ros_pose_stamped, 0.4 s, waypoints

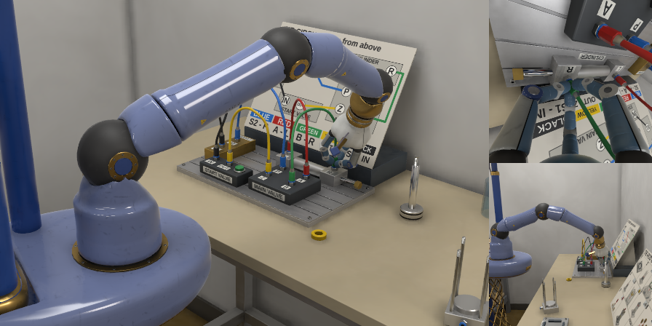R 670 225 72, 3 51 -86, -4 86 51, 6, tips 0 -9 145, 12 5 145, -11 5 145. Base. Camera -268 -1024 731, 44 80 -40, 87 -49 0
pose: {position: {x: 0.6701, y: 0.2246, z: 0.0718}, orientation: {x: -0.014, y: 0.964, z: 0.265, w: 0.020}}
gripper: {position: 0.0062}
thumb: {thumb_x: 0.0000, thumb_y: -0.0086, thumb_z: 0.1446}
index: {index_x: 0.0116, index_y: 0.0047, index_z: 0.1450}
middle: {middle_x: -0.0110, middle_y: 0.0051, middle_z: 0.1455}
base: {forward: 0.0000, left: 0.0000, turn_left: 0.000}

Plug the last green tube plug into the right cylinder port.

pose: {position: {x: 0.6699, y: 0.2246, z: 0.0633}, orientation: {x: -0.014, y: 0.963, z: 0.267, w: 0.019}}
gripper: {position: 0.0000}
thumb: {thumb_x: 0.0000, thumb_y: -0.0054, thumb_z: 0.1435}
index: {index_x: -0.0026, index_y: 0.0007, index_z: 0.1375}
middle: {middle_x: 0.0025, middle_y: 0.0010, middle_z: 0.1385}
base: {forward: -0.0001, left: 0.0000, turn_left: 0.000}
